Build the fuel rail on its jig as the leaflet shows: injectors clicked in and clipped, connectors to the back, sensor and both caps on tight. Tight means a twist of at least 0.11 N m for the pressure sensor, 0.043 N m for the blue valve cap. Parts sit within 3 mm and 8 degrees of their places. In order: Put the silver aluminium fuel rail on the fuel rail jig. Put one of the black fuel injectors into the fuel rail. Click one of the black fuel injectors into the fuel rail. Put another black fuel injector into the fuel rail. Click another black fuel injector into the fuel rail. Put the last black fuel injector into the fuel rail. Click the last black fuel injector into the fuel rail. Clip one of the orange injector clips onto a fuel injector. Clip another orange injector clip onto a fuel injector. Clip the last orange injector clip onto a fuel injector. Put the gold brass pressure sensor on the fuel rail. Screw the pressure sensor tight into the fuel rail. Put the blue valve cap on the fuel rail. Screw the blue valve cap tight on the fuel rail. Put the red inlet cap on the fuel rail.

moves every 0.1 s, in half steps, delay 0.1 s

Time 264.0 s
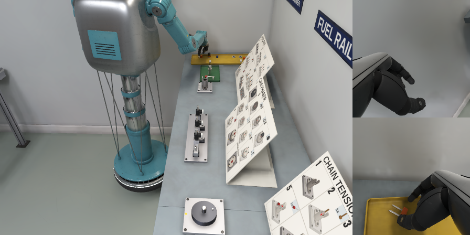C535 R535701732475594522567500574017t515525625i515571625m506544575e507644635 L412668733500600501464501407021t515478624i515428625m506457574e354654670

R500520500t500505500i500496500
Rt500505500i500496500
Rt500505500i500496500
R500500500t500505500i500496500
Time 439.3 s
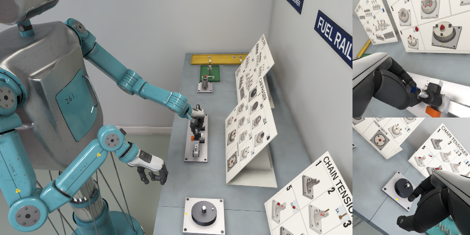C535 R472668400500600500599500489022t515521624i515573625m506543574e393648363 L512690491500600500434500425005t515468625i515439626m506457574e439640520

L501502502500538500500t500494499i500503499
L500500500500582500500t501489497i501507497m500500497
L498500501500608500500t501490498i501506498e481486607
L498500501500614500500t500491497i501507497
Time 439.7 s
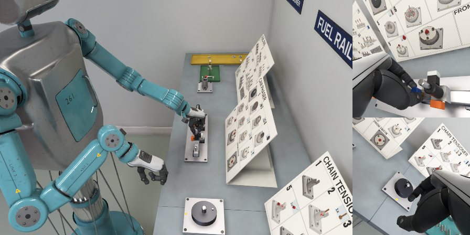C535 R472668400500600500599500489022t515521624i515573625m506543574e393648363 L512690491499600500411499455003t516467624i516441625m506456573e437640528

L500500500498616501500t500490497i502509497m500500497
L500500500498616501500t500489496i502511496m500500497
L500498500496606499500t500488496i502512496
L500498500496592499500t500486496i502514495m500500497
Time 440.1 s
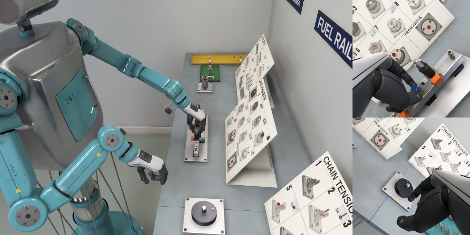C535 R472668400500600500599500489022t515521624i515573625m506543574e393648363 L512690491499600501409499542002t516465624i516441625m506456569e437630549

L501498502498584501500t500487496m500500497e534450518
L501498502498580501500
L503498501498578501500m500500497
L503498501497572499500
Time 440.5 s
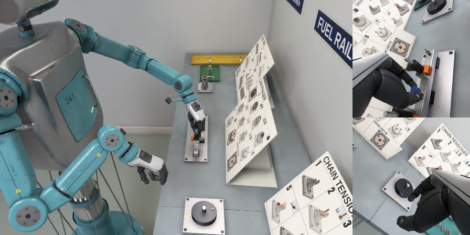C535 R472668400500600500599500489022t515521624i515573625m506543574e393648363 L511690491499600500442499581001t515465624i516441625m506456566e442623551

L502498499497546499500
Lm500499498
hold
hold
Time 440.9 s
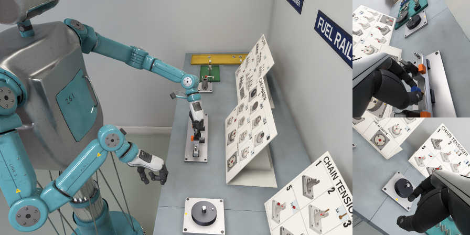C535 R472668400500600500599500489022t515521624i515573625m506543574e393648363 L512690491499600500466500594002t516465624i516441625m506455563e446622547

hold
Li502513496
Lt500494498i501506498
L500496500500494500500t500501500i500499500
L500498500500466500500
L500500500501438502500t500501500i500498500e472510529
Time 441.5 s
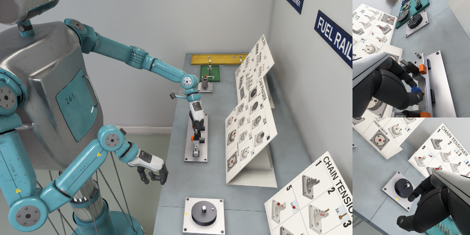C535 R472668400500600500599500489022t515521624i515573625m506543574e393648363 L512690491499600500457500590005t516467624i516440625m506455563e445622548

L498500501501422502500t500501500i500498500e464522525
L498500501500418500500t500502500i500498500
L500500500500418500500
L502500499502412499500i500499500
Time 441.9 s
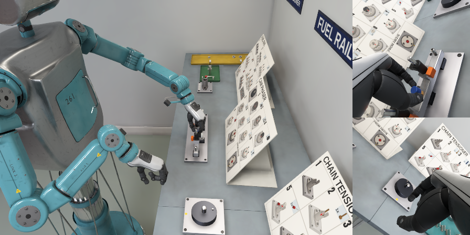C535 R472668400500600500599500489022t515521624i515573625m506543574e393648363 L511690491499600500415499553008t516469624i516437625m506455563e438627551

L502500499502398499500t500501500m500500501
L502500499502386499500t500501500i499499500m500501505
L500500500502382499500m500501504
L500500500502384499500i499499500m500501507
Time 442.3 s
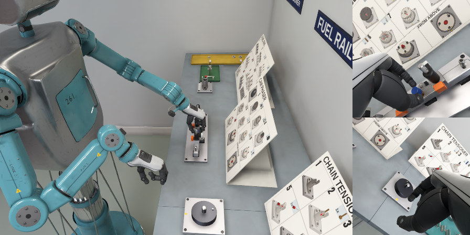C535 R472668400500600500599500489022t515521624i515573625m506543574e393648363 L512689491499600499402499479009t516470624i515436625m506456566e435638538

L500502500503384501500t500501500m500500505
L498502501503404501500
L496502499503448501500m500499503
Lm500500502
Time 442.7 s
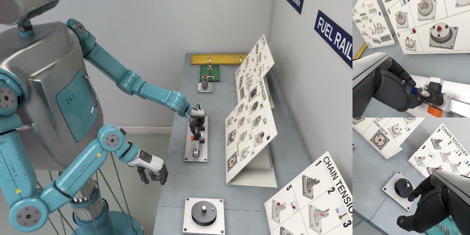C535 R472668400500600500599500489022t515521624i515573625m506543574e393648363 L512689491500600499432499426010t515471624i515435625m506456571e438641522

L498502501503498501500m500500502
Lm500500502
hold
Lt500498500i500502500
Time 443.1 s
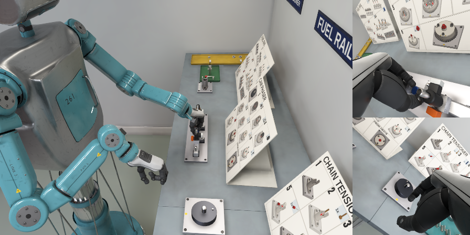C535 R472668400500600500599500489022t515521624i515573625m506543574e393648363 L512690491500600500434500424010t515471624i515435625m506456574e438641519

L500500500t499495500i500504500
L500500500500502500500i500504500
Lt500496500i501505500
Lt500501500i500505500
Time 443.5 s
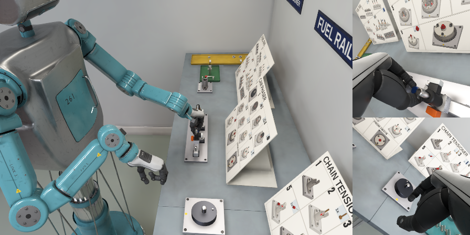C535 R472668400500600500599500489022t515521624i515573625m506543574e393648363 L512690491500600500434500425005t515468625i515438625m506456574e438641519

L500502500500502500500t500498499i500502499
L500502500500506500500t501492498i501507498m500500499
L500502500500542500500t501485496i502511496m500500497e491496548
L500500500498584501500t501483495i502514495
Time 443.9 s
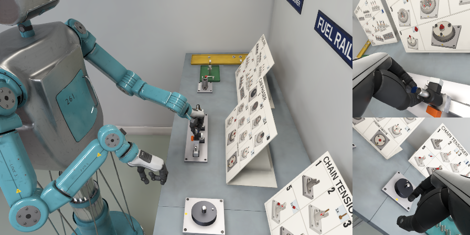C535 R472668400500600500599500489022t515521624i515573625m506543574e393648363 L512690491500600500426500433003t515466624i516440625m506456573e438640523

L501500502498610501500i503515495m500500497
L500500500497616499500t502484495m500500497
L500500500497616499500m500500497e501456597
L499500498498614501500m500500497
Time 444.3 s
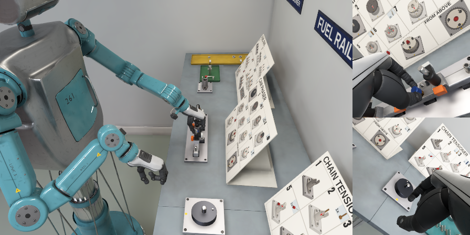C535 R472668400500600500599500489022t515521624i515573625m506543574e393648363 L512690491499600500400499497002t514465624i517441625m506456570e435638539

L500500500498604501500
L500498500497592499500m500500497
L500498500497584499500
L501500502498580501500
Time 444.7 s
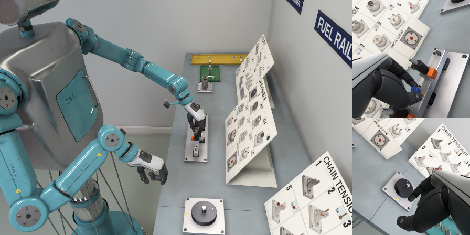C535 R472668400500600500599500489022t515521624i515573625m506543574e393648363 L512690491500600500427499569002t514465624i517441625m506456566e440625552

L503500501498578501500t504485495m500500497
L502498499498570501500
L500498500498542501500
hold
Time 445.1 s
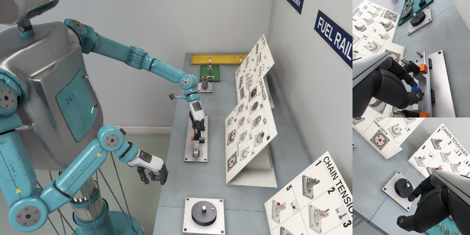C535 R472668400500600500599500489022t515521624i515573625m506543574e393648363 L512690491499600500463500593002t515465624i517441625m506456563e445622548

hold
hold
hold
Lt502490497i500510497m500499500
L499498498500494500500t500498499i500502499m500499500
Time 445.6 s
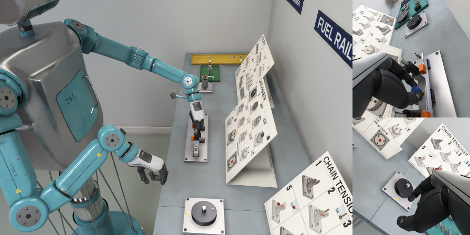C535 R472668400500600500599500489022t515521624i515573625m506543574e393648363 L512690491499600499466500594002t515465624i517441626m506456563e446622547

L500498500502466499500t500501500i500499500m500501500
L500500500502438499500t500501500i501498500m500501500e470510530
L498500501500422500500t500501500i500498500
L497500499500418500500t501502500i500498500e465530510
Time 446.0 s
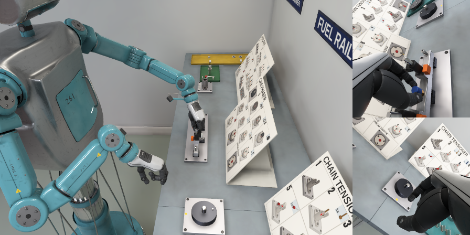C535 R472668400500600500599500489022t515521624i515573625m506543574e393648363 L512690491499600500434499575005t515467624i517438626m507456563e441624551

L499498498500418500500t501504500i500497500
L502500499500410500500i500497500
L503500501500398500500t500502500i500498500m500500502
L502500499502388499500i499499500m500500506
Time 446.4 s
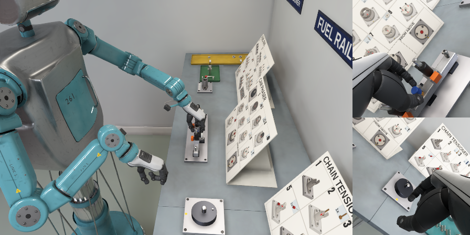C535 R472668400500600500599500489022t515521624i515573625m506543574e393648363 L512690491499600499402499521010t515471624i517435626m507456563e435633547

L502500499502384499500m500501507
L500500500502382499500i499500500m500501507
L498502501503382501500i499500500m500500502e521516386
L498502501503404501500m500500502
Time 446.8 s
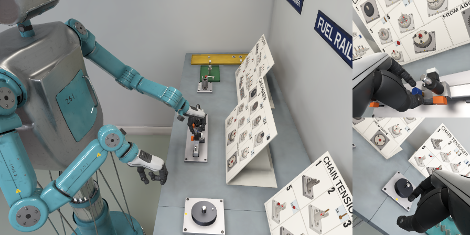C535 R472668400500600500599500489022t515521624i515573625m506543574e393648363 L512690491500600498419499441010t515471624i516435626m507457571e436641526

L497500499503448501500m500500502
hold
Lm500500502
Lm500499502
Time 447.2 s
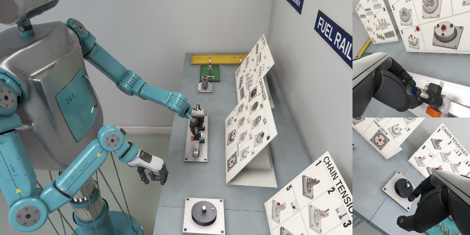C535 R472668400500600500599500489022t515521624i515573625m506543574e393648363 L512689491500600499435499424010t515471624i515435626m507457573e438640520

Lt500498500i500503500
L500502500t500495500i500506500
Lt500495500
L500502500500502500500t500495500i501506500
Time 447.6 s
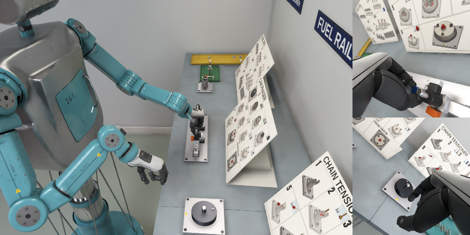C535 R472668400500600500599500489022t515521624i515573625m506543574e393648363 L512690491500600499434499425005t515468625i515439626m507457574e438640520

Lt500499499i501503499
Lt500494498i501508498m500500499
L500502500500506500500t501489496i502512495m500500497
L501502502500542500500t501485496i502515495
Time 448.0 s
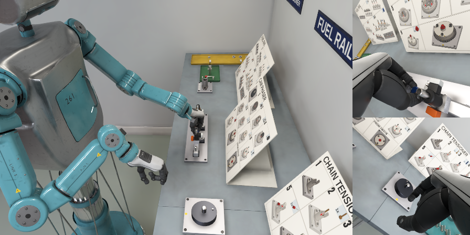C535 R472668400500600500599500489022t515521624i515573625m506543574e393648363 L512690491500600499433499426003t515467624i516441626m507456573e438640520

L501502502500586500500m500500497
L500500500500610500500t501484495i502514495m500500497e481484609
L500500500500614500500m500500497
L500500500498616501500m500500497
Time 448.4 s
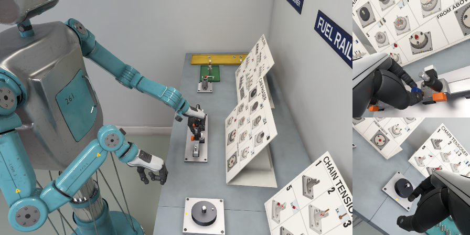C535 R472668400500600500599500489022t515521624i515573625m506543574e393648363 L512690491499600501401499486002t516466624i516442625m507456569e435638539

L498500501498614501500t501485495m500500497
L498500501497604499500
L500500500496594501500i503515494m500500497
L501500502496586501500e538448516
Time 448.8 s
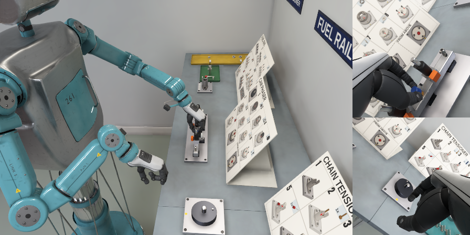C535 R472668400500600500599500489022t515521624i515573625m506543574e393648363 L511690491499600501418499558002t516466624i516441625m507456566e438628551

L501500502498582501500m500500497
L501500502500580500500t500488496i502513496m500499498
L500500500497568499500t498486495i502515494m500499498
L500498500497538499500t497490497i501512496
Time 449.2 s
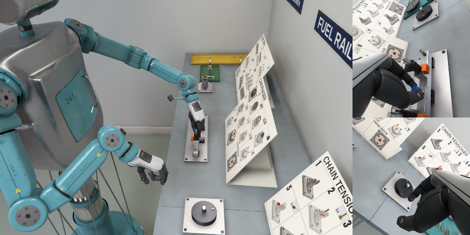C535 R472668400500600500599500489022t515521624i515573625m506543574e393648363 L512690491500600500460500592002t519465624i516441625m507455563e445622548

L500498500500514500500t495496499i501507498
Lt495495498i501508497
Lt496493498i502510497
Li502509497
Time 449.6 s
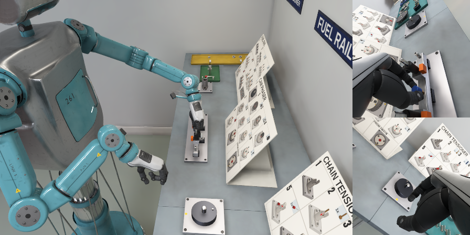C535 R472668400500600500599500489022t515521624i515573625m506543574e393648363 L512690491500600500466500594003t517466624i516440625m507455563e446622546

Lt500497499i501504499
L499498498500496500500t501500500i500499500
L497500499500470500500t501501500
L498500501500438500500t500502500i499498500e468514530
L497500499500418500500t500502500i500498500e454538519
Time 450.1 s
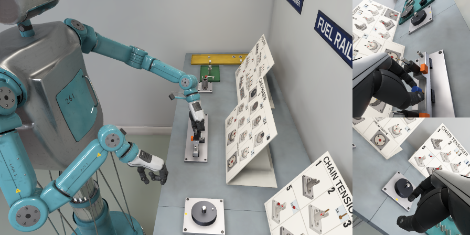C535 R472668400500600500599500489022t515521624i515573625m506543574e393648363 L512690491499600500447499585005t518467624i516439626m507455563e443623550

L499500498500412500500t500503500i499497500e448556497
L502498499500408500500i500497500
L503498501500404500500t499502500m500500502
L503498501499422498500t498501500m500501507
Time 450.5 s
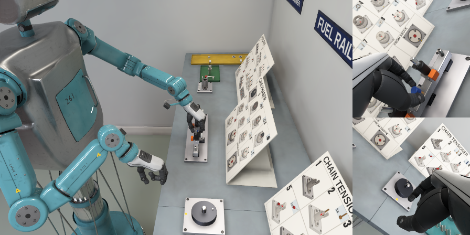C535 R472668400500600500599500489022t515521624i515573625m506543574e393648363 L512690491499600499406499535010t518470624i515435626m507455563e434634547

L501500502501458497500m499500505
Lt498501500m499500503
Lm500502504
Lm500502504
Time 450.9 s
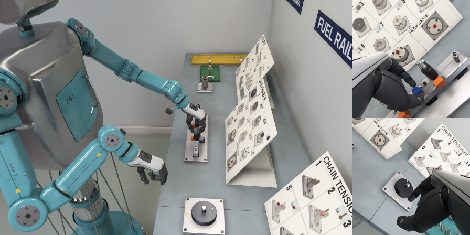C535 R472668400500600500599500489022t515521624i515573625m506543574e393648363 L512690491500600500402500517010t516471624i515435626m506456569e433637544

Lt499500500m500501504
hold
L499500498m500499502
hold
Lm500499502
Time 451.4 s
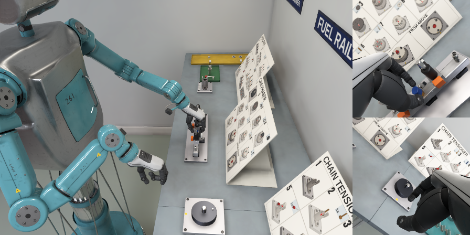C535 R472668400500600500599500489022t515521624i515573625m506543574e393648363 L512690491500600500402500518010t515471624i515435626m506457574e433637544

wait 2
Lt500495500i500506500
L500502500
L500502500500502500500t500495500i500506500
Lt499500500i501506500
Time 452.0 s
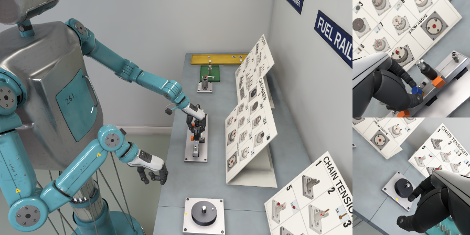C535 R472668400500600500599500489022t515521624i515573625m506543574e393648363 L512690491500600500402500518005t515468625i515439626m506456574e433637544

Lt500497499i501504499
L498500501500508500500t501491497i502509496m500500498
L498502501501540502500t501485495i502514494m500500497
L498502501499574503500t501484495i502516494
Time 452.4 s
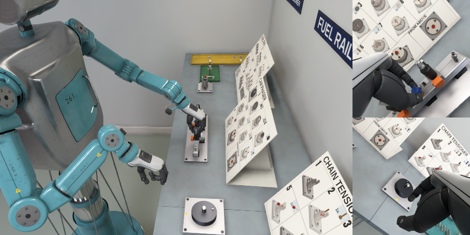C535 R472668400500600500599500489022t515521624i515573625m506543574e393648363 L511690491500600500403500524003t515466624i516441625m506456574e433635546

L498500501498590501500t501486495m500500497
L497500499497592499500m500500497
L500500500498590501500t499488496m500500497
L500500500500586500500t497488496i503517494m500500497
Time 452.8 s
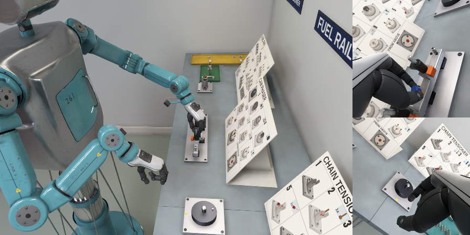C535 R472668400500600500599500489022t515521624i515573625m506543574e393648363 L511690491499600500435500576001t519464623i516441626m506456570e441626549

L503498501497562499500
L503498501498530501500t495488496m500500497
hold
Lt493488496m500500497
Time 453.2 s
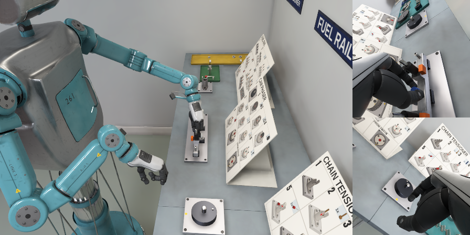C535 R472668400500600500599500489022t515521624i515573625m506543574e393648363 L511690491499600499466500594001t520465624i516441625m507456567e445625545

L501498502500500500500
Li503516494m500500497
hold
Lt495492497i502511496
L500500500t499498499i500503499m500500501
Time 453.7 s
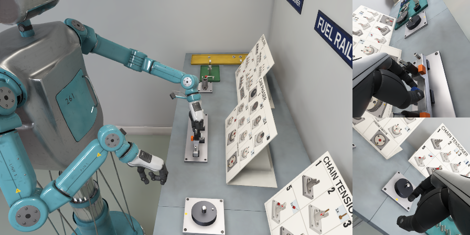C535 R472668400500600500599500489022t515521624i515573625m506543574e393648363 L511690491499600499466500594001t520465624i516441625m507456563e444625546

Lt500501500i500499500
L499502498t500501500i500499500
Lt499502500i500498500m500500501
Lt499503500i500498500
L500500500t498506500i500494500m500500502
Lt496507501m500502504
Lt496504501m500503505
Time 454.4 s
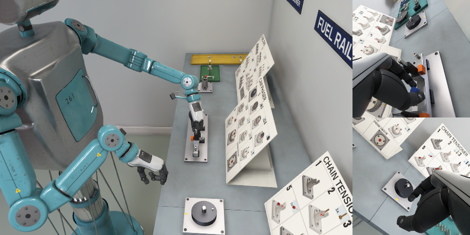C535 R472668400500600500599500489022t515521624i515573625m506543574e393648363 L511690491499600500466500594007t520469624i516437626m507456565e444625545

Li499499500m500502504
L500476500t498505500i499493500m500500502
L498444501t498510500i499486500m500500502
L500428511500494500500t499510500i500489500m500500502
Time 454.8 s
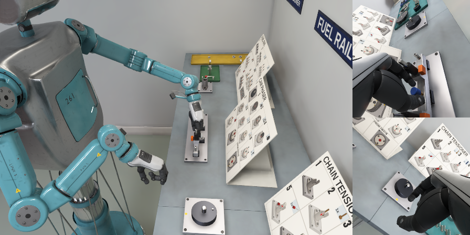C535 R472668400500600500599500489022t515521624i515573625m506543574e393648363 L511689491499600499466500594013t516474625i515433626m507458570e444624546

L497432522500488500500i500494500m499498504
L494450538500478500500e482472551
L492468554500470500500
L491482565500464500500
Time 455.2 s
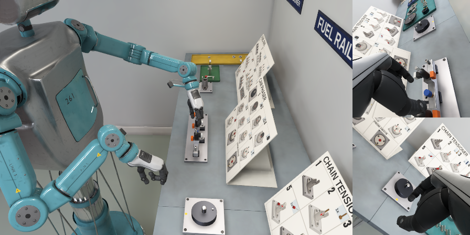C535 R472668400500600500599500489022t515521624i515573625m506543574e393648363 L510675497500600500455500589029t515483625i515422626m506457574e441618558

L491488569500462500500
L491492571500460500500
L491494571500460500500
L491498571501460502500
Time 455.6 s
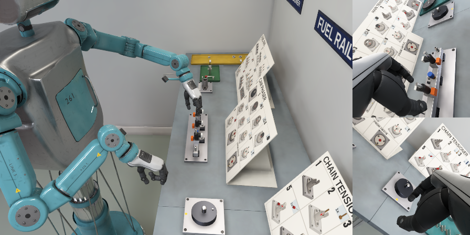C535 R472668400500600500599500489022t515521624i515573625m506543574e393648363 L509672509500600500435500576029t515483625i515422626m506456574e434615566

L490500574501460502500
L490502574500460500500
L489500572500458500500
L489500572500458500500
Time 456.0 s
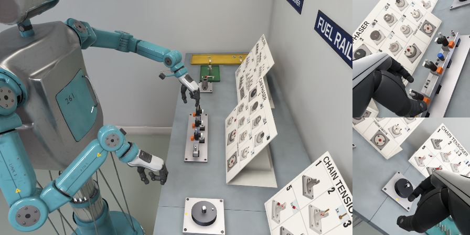C535 R472668400500600500599500489022t515521624i515573625m506543574e393648363 L506672526500600500414500551029t515483625i515422626m506456574e424610575

L490500574500460500500
L492502573500460500500
L491502571500460500500
L489500572500460500500
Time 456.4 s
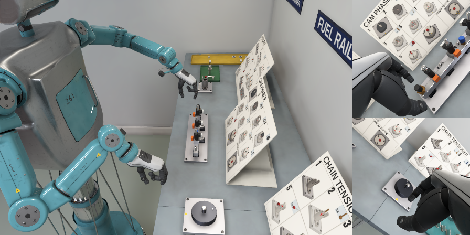C535 R472668400500600500599500489022t515521624i515573625m506543574e393648363 L504672542500600499403500523029t515483625i515422626m506456574e418605580

L489500572500458500500
L490500574501458502500
L492500573501460502500
L492500573502460499500
